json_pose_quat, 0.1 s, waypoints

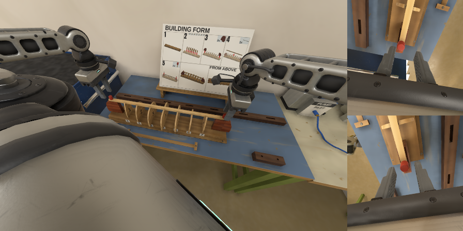R 463 83 141, -1 1 -100, 87 48 0, 35. L 200 541 163, 0 0 -100, -88 -48 0, 35. Base. Head 41 52. Camera 98 50 502, 47 41 -78, 66 -75 0
{"right": {"position": [0.463, 0.083, 0.141], "rotation": [0.004, -0.508, -0.861, -0.002], "gripper": 0.035}, "left": {"position": [0.200, 0.541, 0.163], "rotation": [0.002, -0.861, 0.508, 0.001], "gripper": 0.035}, "base": [0.000, 0.000, 0.000], "head": [0.719, 0.899]}

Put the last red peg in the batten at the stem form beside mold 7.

{"right": {"position": [0.460, 0.079, 0.157], "rotation": [0.000, -0.508, -0.862, -0.001]}, "left": {"position": [0.182, 0.539, 0.174], "rotation": [0.002, -0.861, 0.508, 0.000]}}
